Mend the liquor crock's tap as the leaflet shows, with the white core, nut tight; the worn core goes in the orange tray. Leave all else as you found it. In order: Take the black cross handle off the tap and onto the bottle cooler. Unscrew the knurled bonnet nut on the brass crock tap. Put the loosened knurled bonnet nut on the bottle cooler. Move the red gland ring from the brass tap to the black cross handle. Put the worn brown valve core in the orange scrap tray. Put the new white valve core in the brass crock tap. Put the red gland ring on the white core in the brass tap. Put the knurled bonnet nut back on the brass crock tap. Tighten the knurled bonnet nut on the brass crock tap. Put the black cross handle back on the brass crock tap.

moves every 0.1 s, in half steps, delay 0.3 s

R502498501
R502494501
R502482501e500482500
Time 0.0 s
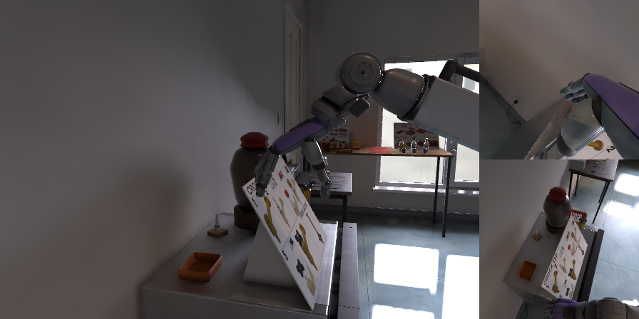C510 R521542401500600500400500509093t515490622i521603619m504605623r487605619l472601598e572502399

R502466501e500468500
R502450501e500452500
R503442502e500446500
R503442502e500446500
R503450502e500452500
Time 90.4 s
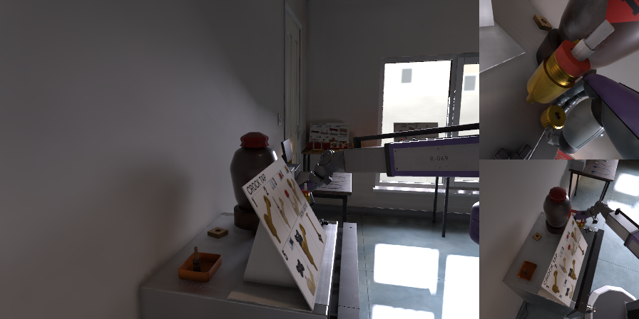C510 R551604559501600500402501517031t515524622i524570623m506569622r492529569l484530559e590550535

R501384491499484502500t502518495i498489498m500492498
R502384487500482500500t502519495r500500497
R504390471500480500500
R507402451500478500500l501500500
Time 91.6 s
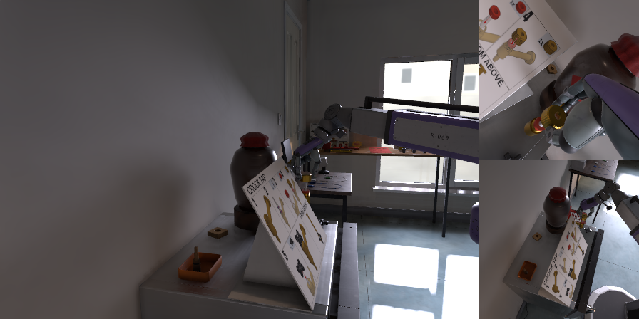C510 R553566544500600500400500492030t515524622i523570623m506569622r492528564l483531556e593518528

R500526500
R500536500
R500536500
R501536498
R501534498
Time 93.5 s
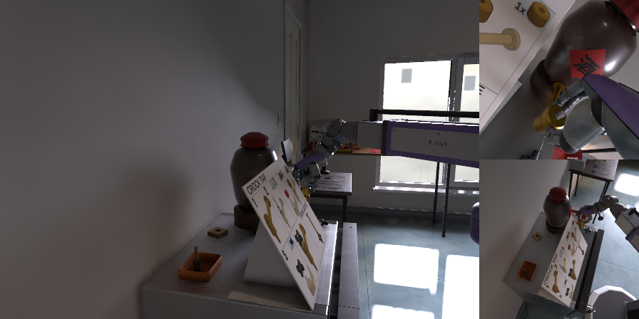C510 R553578544501600499415501552030t514524622i523569623m506569622r492528564l483531556e592528513

R501500498503614500500t502513497i499492499m500493498
R500500500503578500500t501504499i500497499m500498499r500500499
Rt500499500i500501500m500501500r500500501
Rr499500500
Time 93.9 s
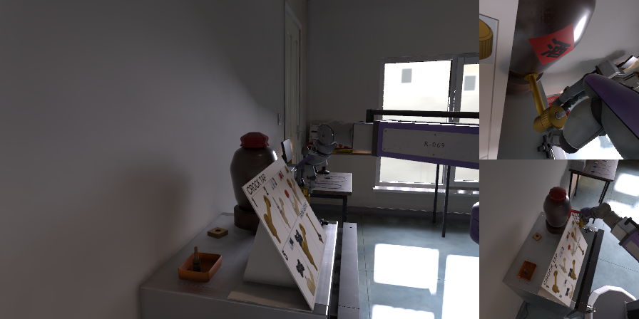C510 R554578544500600499475501597031t514524622i523569623m506569622r492528564l483531556e581528500

R500500500501494498500t501500500i500501500m500501500r500500499
R500500500501456498500t501500500i500501500m500501500r500500499
R500500500498410499500t501498500i500503500m500503500
R500498500500382500500t501495500i500506500m500505500r500500503l500499503
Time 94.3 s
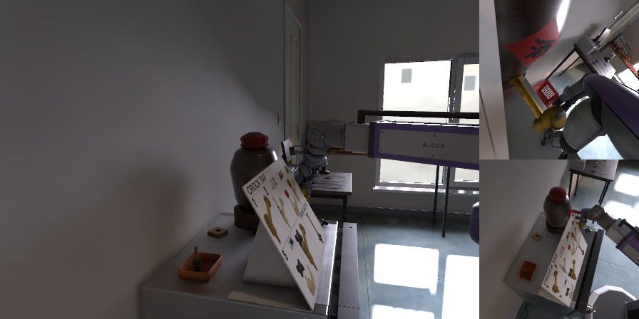C510 R553578544500600500490500599034t513521622i524571623m506570622r492528565l483531556e577528499

R500496500500372503500t501496500m500505500l499500508
R500496500500372503500t501499500r499502507l499500506
R499496502498372503500r499501506l499502509
R499496502498372503500r499501505
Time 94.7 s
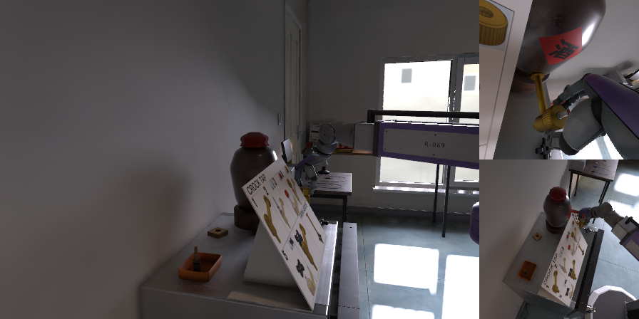C510 R553578544502600500431501572043t515518622i524576623m506575622r492528568l483530560e589528506

R500496500498370503500r500501503l500501506
R500498500498372503500r500501503
R500498500497372500500i500499500l501501502
R500498497497372500500r500501502l501501502
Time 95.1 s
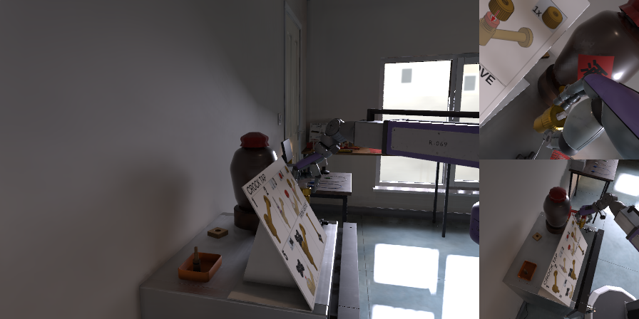C510 R553578544501600501400501497044t515518622i524577623m506577622r491530575l482532568e592528526

R500496497497378500500t500502500i500498500m500499500
R500496497497418500500t500505500i500495500m500496500
Rt500508500i500492500m500492500
R501498498i500490500m500490500
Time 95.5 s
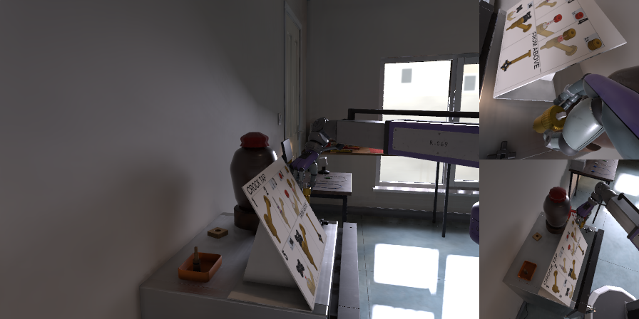C510 R553578544500600501434501425043t515519622i524576623m506576622r492531578l482532570e581528545

R500498500498506499500t500499500m500490501
R500500500498544499500t500504499i500497500m500500499
R502500501500588500500t501513497i499495499m500498498r500499497l501500498
R502500501500620500500t502521494i498491498m499495497r500499496l501499496
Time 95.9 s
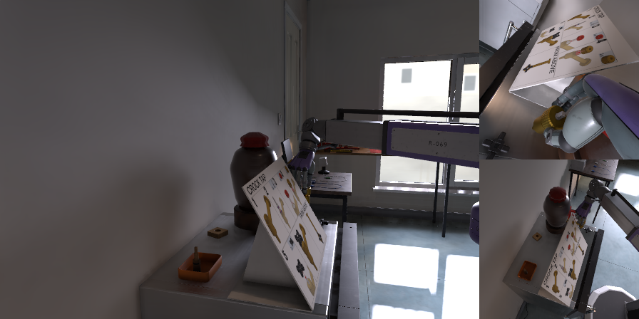C510 R553578544500600500446500416033t515521623i524568624m506569624r492531578l482532571e577528547

R502498501502630501500t503522493i498489497m499492497r500499496l502499496
R500498500502628501500t503522494i498487497m500490497r500499496l502499496
R500498500503628500500t503521494r500499496l501499496
R501498498503628500500r500499496l501499496
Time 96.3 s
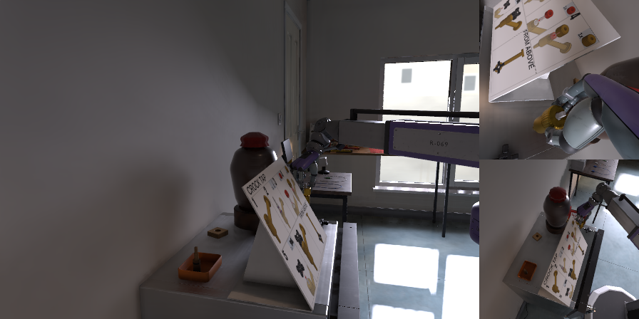C510 R553578544501600499406501466030t515523622i524569623m506569622r492531575l483531567e589528535

R503498500503628500500r500499496l501499496
R503498500504630501500r500499496l501500497
R503498500503630500500i498487497r500499496l501500497
R501498498503628500500r500499496
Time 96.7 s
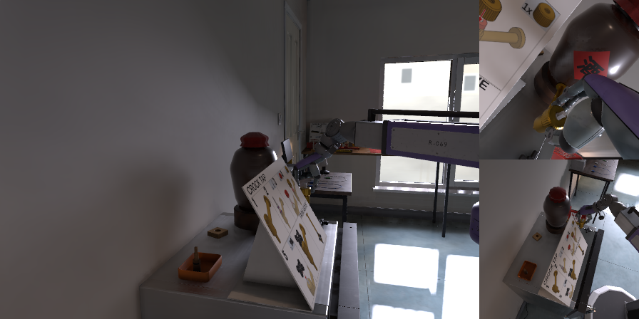C510 R553578544501600498412502547030t514524622i524568623m506568622r492529571l484530562e592528514

R501498498503620500500t503516496i498490498m500493498l500500499
R501498498506580499500t501505499i499497499m500498499r500500501l500500501
Rt500499500i500501500m500501500
R501498498501510498500
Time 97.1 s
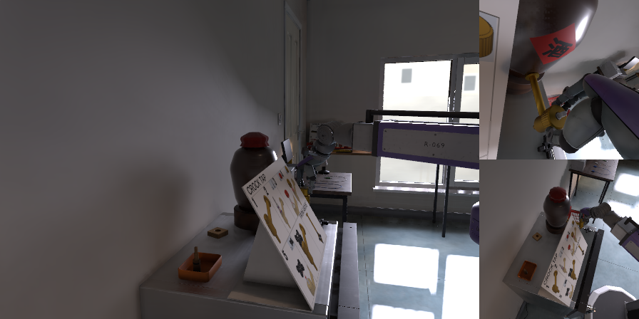C510 R553578544500600498474502597030t514523622i524569623m506568622r492528567l484530558e581528501

R502498501500496500500t500499500i500501500m500501500
R500498500500456500500
R500500500500410500500t501497500i500503500m500503500
R500498500500380500500t501495500i500507500m500506500r500501502l500500502
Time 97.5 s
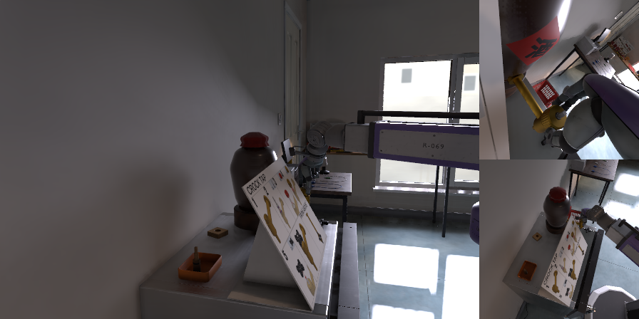C510 R553578544500600500490500599034t514521622i524571623m506570623r492528569l484530559e577528499

R500498500499374502500t501496500r500501503l499501507
R500496500500372503500t500499500i499503500r499500504
R500498500500372503500t500501500r499501503
R499496502499370504500r499501503l500501502
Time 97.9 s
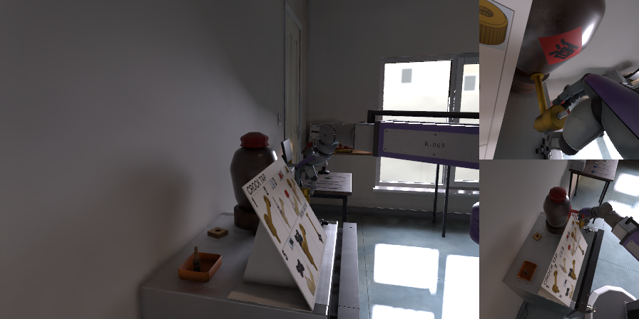C510 R553578544502600499431502572044t515517622i524576623m506576623r492529571l483530562e589528507

R497498500498372503500r500501503l500501502
R498498499496370502500r500501503l500501502
R501498498497370500500l500501502
R501498498497372500500l500501503
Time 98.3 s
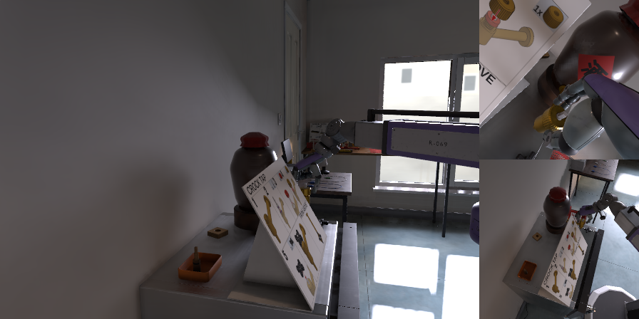C510 R553578544501600501400501498044t515518622i523577623m506577623r491530575l482531567e593528526

R501498498497380500500t500502500i500497500m500499500r500501501l500501503
R498498499497420500500t500506500i500493500m500495500
Rt500509500i500491500m500492500
R501498498498492499500t500510500i500493500m500490500
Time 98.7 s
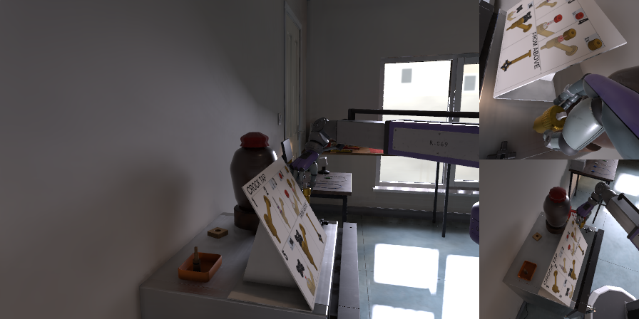C510 R553578544500600501434501425043t515519622i523576623m506576623r492531578l482532570e581528545

Rt500499500i500494500m500495500
Rt500503499m500500499
Rt501511497i500492499m500497499r500499498l501500499
Rt502520495i499490498m500494498r500499496l501499496
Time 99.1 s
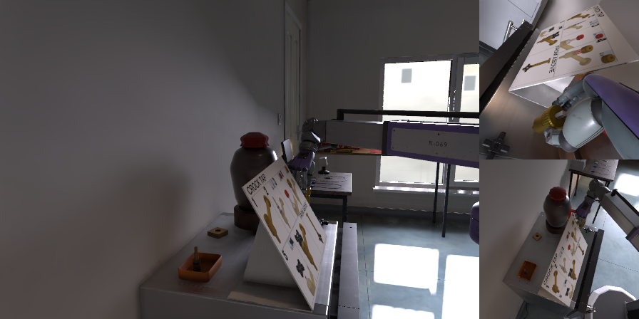C510 R553578544500600500447500415033t515522623i524570624m506569623r492532578l482532570e577528548

R501498498500524500500t502524493i498488497m499491497
R500498500500568500500i498487497r500499496l502499496
R500498500500606500500t503523493i498486497m499490497r500499496l502500496
R500498500500624500500m500491497r500499496l501500496
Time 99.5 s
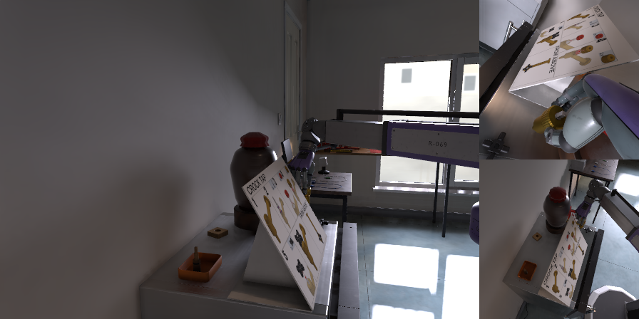C510 R553578544500600500444500417030t514523622i524569623m506568623r492531576l482532567e578528547

R500498500502626501500r500499496l501499496
R503498500503628500500r500499496l500499496
R503498500503628500500r500499496l500500496
R503498500503628500500t504523493r500499496
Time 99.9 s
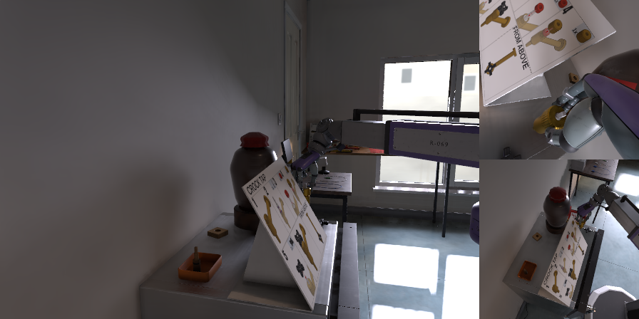C510 R553578544501600499403501477030t514523622i524568623m506568622r492530571l484531562e591528533

R503498500503626500500r500499496l500500498
R504498498503628500500
R502500497503628500500r500500497
R501500498504628498500
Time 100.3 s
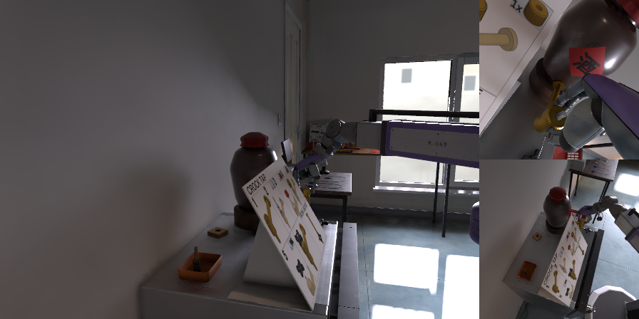C510 R553578545501600498417502556030t514523622i524569623m506568623r492528567l483531558e592528512

R501498498504602498500t502511497i499492499m500495499r500500499
R501498498504558498500t500499500i500499500m500499500r500500501
Ri500501500m500501500
R500498500501504498500
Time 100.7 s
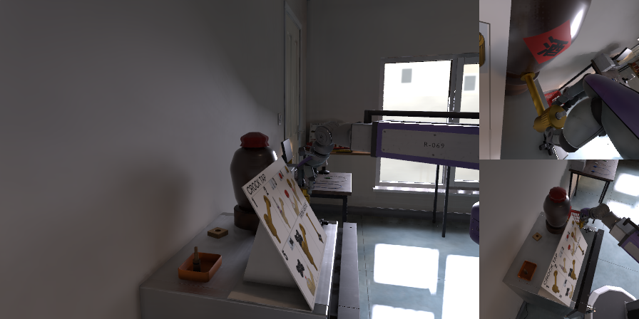C510 R553578544500600499482501598030t514523622i524569624m506568623r492528565l483531557e579528500

R500498500500476500500t501500500i500501500m500501500
R498500499498432499500t501499500i500501500m500501500
R500500500500394500500t501496500i500505500m500505500l500500501
R500498500500376500500t500495499i499507499m500508499r500500503l500501505
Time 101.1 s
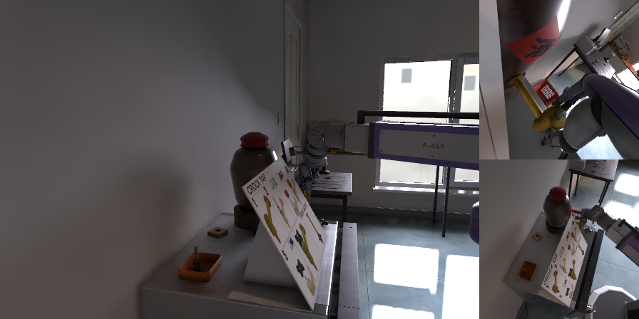C510 R553578544500600500487500599034t514521623i524571624m506570623r492528566l483531557e578528499

R500496500500372503500t500497499i499505499r499502508l500499507
R500496500500370503500t500500499m500502500l499501508
R499498502499370504500t500501500l500500504
R499498502498372503500i500499500r500501503l500501502
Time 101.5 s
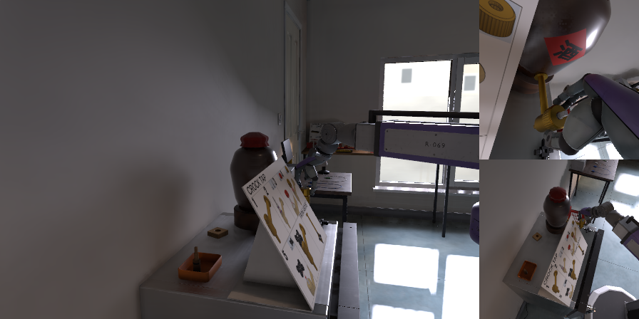C510 R553579544502600499424502565045t515517622i524577623m506577622r492528570l483531561e590528508

R498498499496372502500r500501503l500501502
R500498497497372500500r500501503
R501498498497370500500l500501505
R501498498497372500500
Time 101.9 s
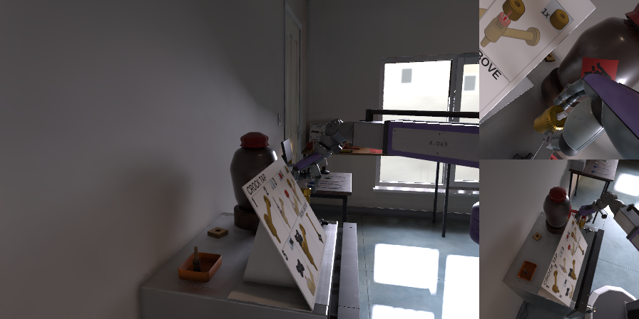C510 R553578544501600501401501487044t515518622i523577623m506577623r491530576l482531566e592528529

R500498500497396500500t500503500i500497500m500497500
R498498499497442500500t500507500i500494500m500493500
Rt500509500i500491500m500491500
R501498498498496499500t500504500i500490500m500490500
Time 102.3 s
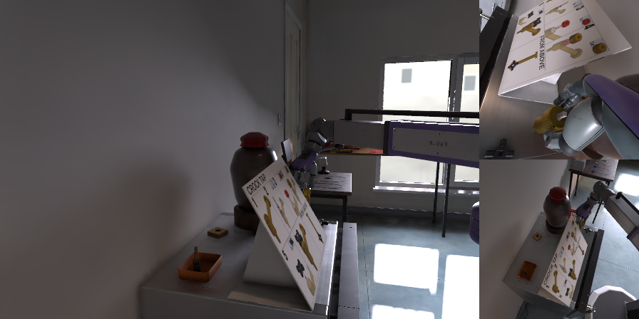C510 R553578544500600501440500420042t515519622i523576623m506576623r491531578l482532570e580528546

R501498498498524499500i500502500m500501500
R500500500500568497500t502511497i500500499m500499498r500499497l500500498
R501500498500606500500t502519494i499496498m500495497r500499496l501499496
R501498498500624500500t503519494i499492498m500492497r500499496
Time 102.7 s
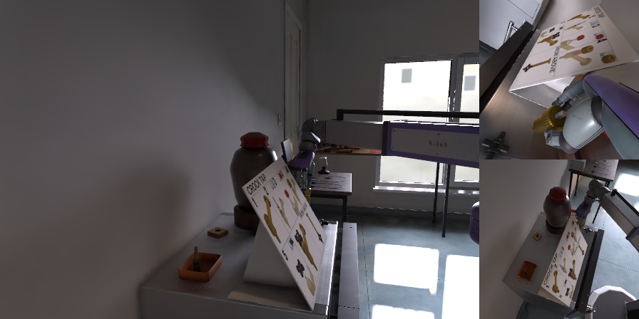C510 R553578544500600500444500417033t514521623i524569623m506569623r491531579l482532570e578528547

R501496498502630501500t504519495i499490499m500491498r500499496l502500496
R501498498502628501500t504519495r500499496l502500496
R501498498502628501500r500499496l501500496
R501498498503628500500i498491498r500499496l500499496
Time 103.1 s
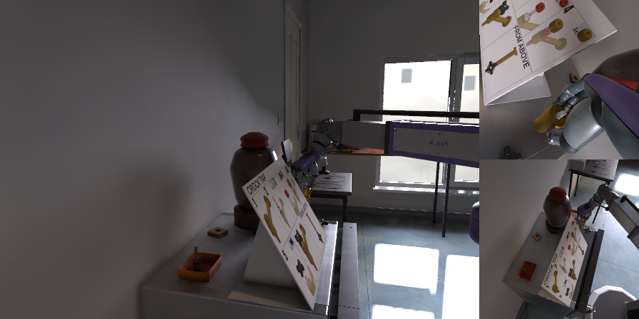C510 R553579545501600499403501477031t514524622i524570622m506569622r491530575l483531565e591528533

R501498498503628500500t505519494r500499496l500499496
R500498497503628500500r500499496l500500497
R500498497503628500500r500499496l500500498
R500498497504630498500r500500496l500501498
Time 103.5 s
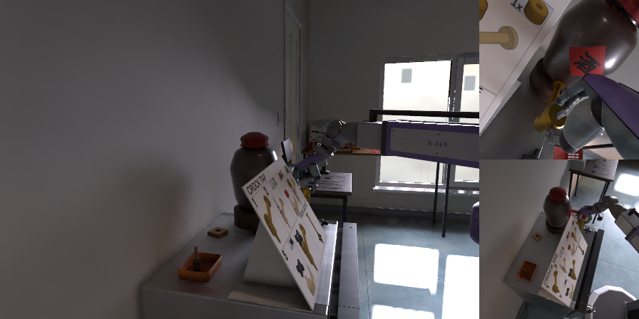C510 R553579545501600498417502556030t514524622i524570623m506568622r492529570l483530560e592528512

R500498497504604498500t502510498i499495500m500496499r500500499l501500500
R498498499504558498500t499500500i500499500m500499500r500500502l500500501
R500498500t500499500i500501500m500501500
hold
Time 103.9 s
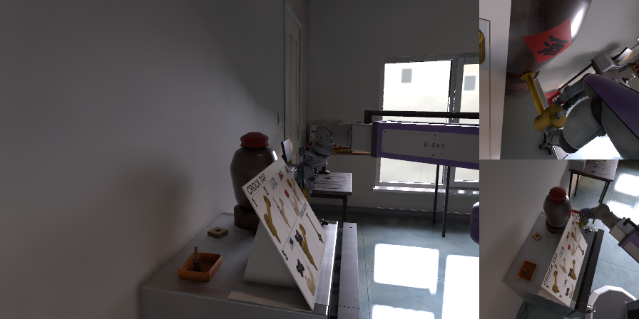C510 R554579544500600499482501598031t514524622i524571623m506569623r492528566l483531557e579528500

Rt501500500i500501500m500501500
Rt501499500i500501500m500501500
Rt501495500i500504500m500505500l500500501
Ri500505500m500506500r500502505l500500506
Rt501498500i500503500r500502507l499501507
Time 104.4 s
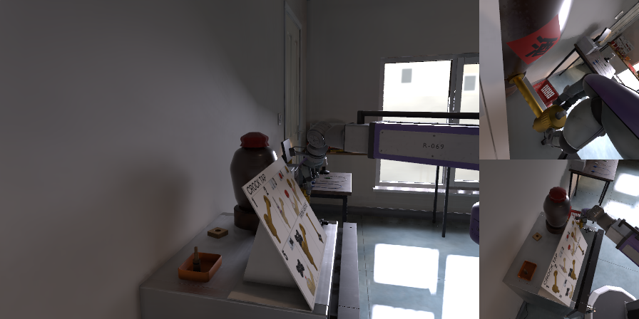C510 R554579544500600500490500600035t514521622i524572623m506570623r492528569l483531558e577528499

R500498500r500501503l500500504
Rr499501504l499501507
hold
hold
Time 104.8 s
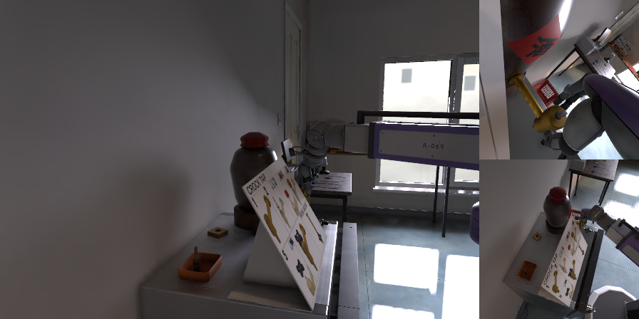C510 R554578544501600500490500600044t515518622i524576623m506576623r492530574l483531564e577528499

R500498500499454502500r500501501l500501502
R500500500499410502500
R502498501500378503500
R500498500500374503500
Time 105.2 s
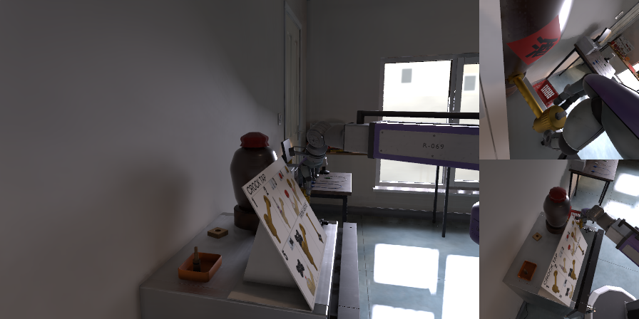C510 R553579544501600499483501599043t515518622i524576623m506576623r491531578l482532569e578528500

R499496502500372503500l500500501
R499496502500372503500
R499496502499370504500
R498498499498372503500
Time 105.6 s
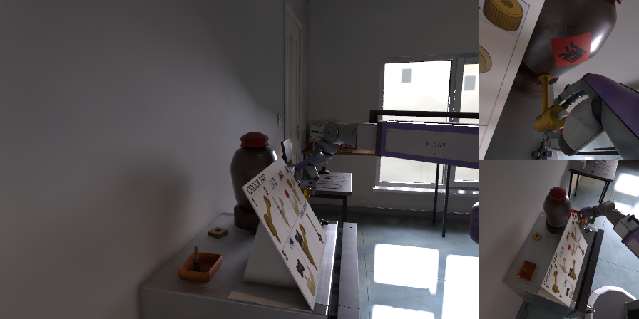C510 R553579544502600499418502557043t515518622i524576623m506576623r491531578l482532570e591528511

R498498499496370502500
R500498497497372500500
R501498498497370500500
R501498498497380500500t500502500i500498500m500498500
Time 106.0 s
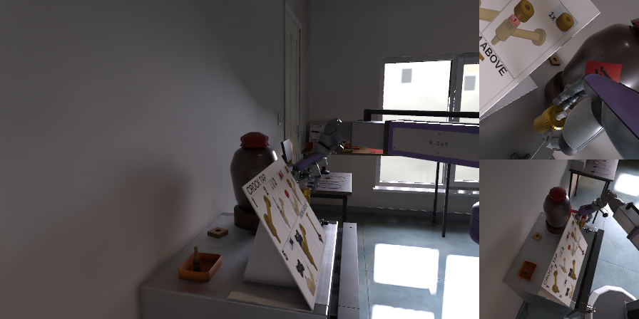C510 R553579544501600501403501477043t515518622i524576623m506576623r491531578l482532570e591528532

R500498500497418500500t500505500i500494500m500495500
Rt500509500i500491500m500492500
R500498497498492499500t500511500i500490500m500490500
R500498497498506499500t500499500i500499500m500495500
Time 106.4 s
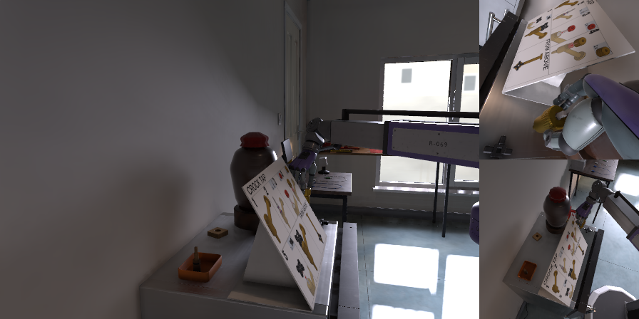C510 R553578544500600501444500417039t515520622i524574623m506574623r491531578l482532570e578528547

R500500500500544500500t501505498i499496499m500499499
R502500501500588500500t501514496i499493499m500496498r500499496l501500498
R503498500500618500500t502521494i499489498m500492497l502499496
R503498500500628500500t503522494i499488498m500491497r500499496
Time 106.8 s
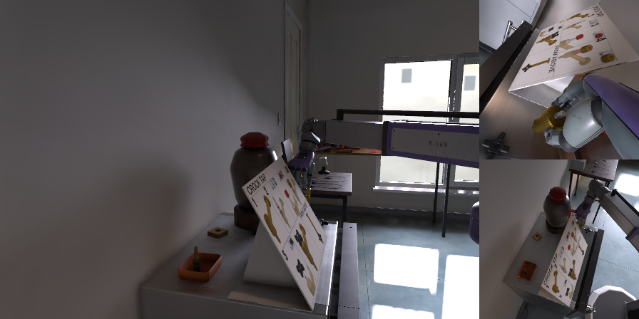C510 R553578544500600500440500420033t515522622i524570623m506569623r491531578l482532570e579528547

R501498498502630501500t504522493i498487497m499490496r500499496l502500496
R501498498502628501500r500499496l502500496
R501498498503628500500t505522493m499490497r500499496l501499496
R503498500503628500500m500491497r500499496l501499496
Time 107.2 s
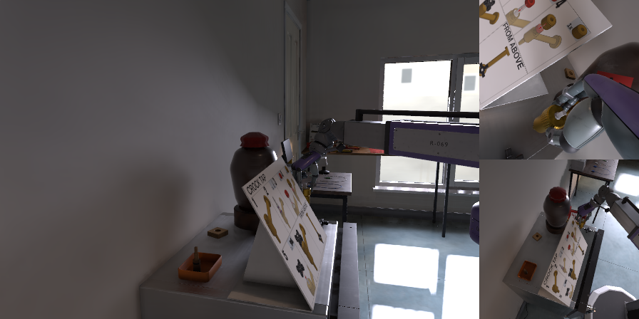C510 R553579545501600499401501487030t513524622i524569623m507568623r491530574l483531566e592528530

R501498498503628500500r500499496l500500496
R501498498503628500500r500499496
R500498497503628500500r500499496l500500498
R500498497506620499500t503516495i499490498m500493498l500500499
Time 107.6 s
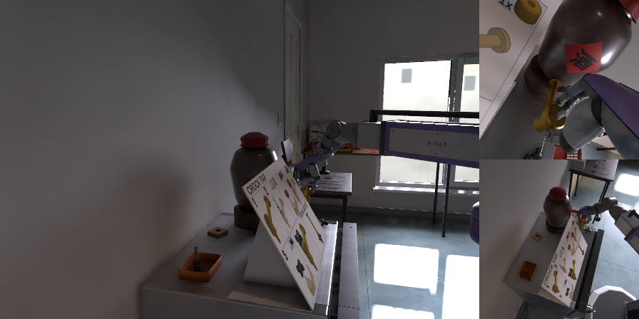C510 R553579545501600498424502564030t514524622i524569623m506568622r492529570l484530560e591528510

R498498499506582499500t501506499i500497500m500498500r500500501l500500501
Rt501500500i500501500m500501500
R500498500t501500500
R500498500498494499500t501500500i500501500
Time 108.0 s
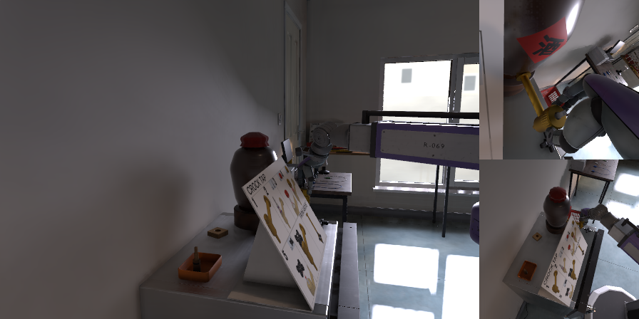C510 R554579545500600500487500599031t513523622i524569623m506568623r492528567l483530558e578529499

R500500500498456499500t501500500i500501500m500501500
R498500499500412500500t502498500i500503500m500503500
R500498500500382500500t502494500i500507500m500507500r500501503l500500502
R500496500500374503500t501496500r500502505
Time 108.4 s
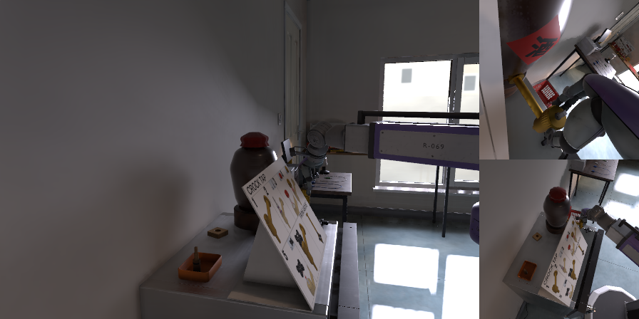C510 R553579544500600499482501598034t513521622i524571623m506570623r492528569l483530559e579528500

R499496502500370503500t501499500i499503500r500502505l499501508
R500498500499370504500m500501500r500502505l500501508
R500498500498370503500r500501504l499502507
R500498500498370503500l500501503
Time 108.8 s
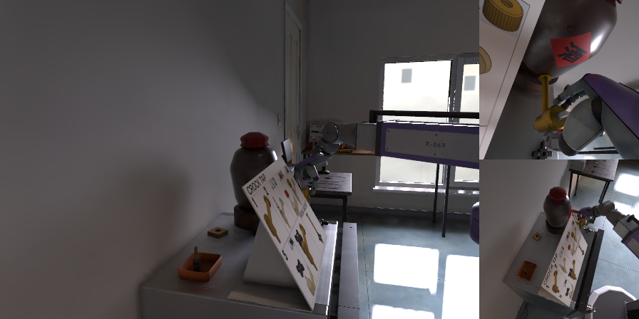C510 R553579544502600500418501557045t515517622i524577623m506576623r492530573l483531562e591528511

R498498499499372502500l500501502
R498498499497372500500l500500502
R500498497497370500500
R501498498497378500500t500502500i500494500m500498500
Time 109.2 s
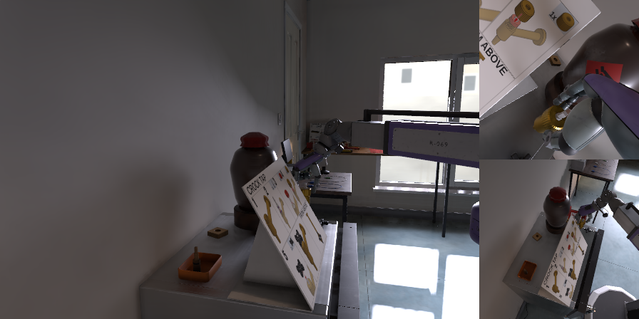C510 R553579544500600501403501477044t515518622i523577623m506577623r492531578l482532569e591528532

R501498498497418500500t500506500i500491500m500495500
Rt500509500i500491500m500492500
Rt500511500i500491500m500490500
Rt500503499i500494499m500499500
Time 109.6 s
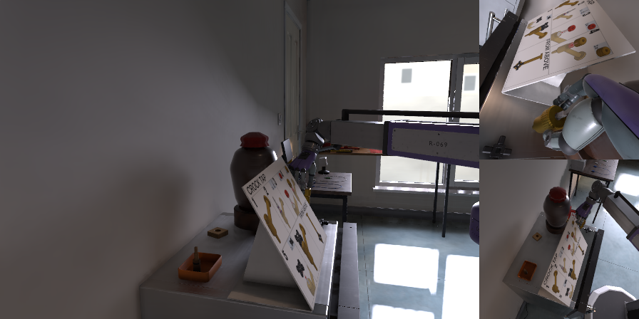C510 R553579544499600501444500417038t515520622i523572623m506574623r492531578l482532570e578528547

Rt501510496i499491498m500498498r500499497l501500498
Rt501515495i499490498m500496498r500499496l502499496
Rm500496498r500499496
R500498500500524500500t501517496i498488498m500494499r500499496l502499496
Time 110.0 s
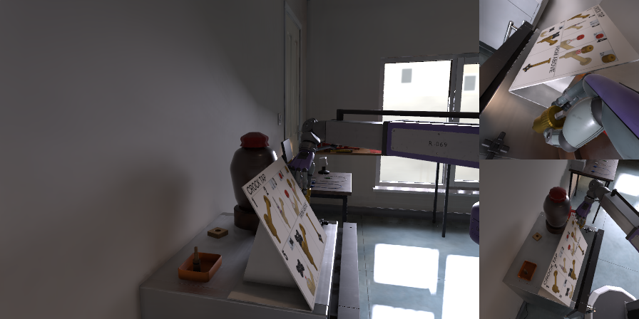C510 R553579544500600500447500415032t515522622i524569624m506570623r492531577l482532570e577529548

R500498500501568498500r500499496l501499496
R500498500501606498500t502516496i498487498m500495499r500499496l501499496
R502498501500624500500t502518495r500499496l501500496
R502498501502626501500t503520494i498486497m500494498r500499496
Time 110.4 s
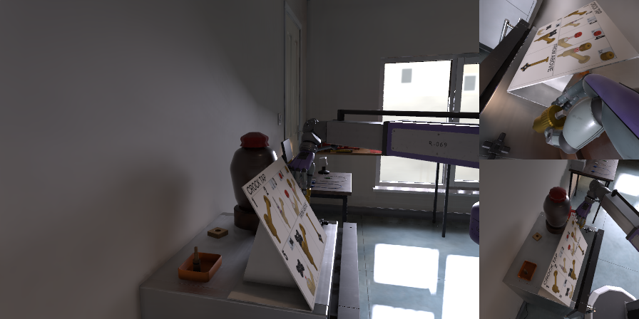C510 R553579544500600500433500426031t515523622i524568624m506568622r492530573l483530564e581529545

R502500501502628501500t504522493i498486497m500493497r500499496l500500498
R503500500503628500500r500499496l500500498
R503498500503628500500r500500496
R503498500503626500500l500501499
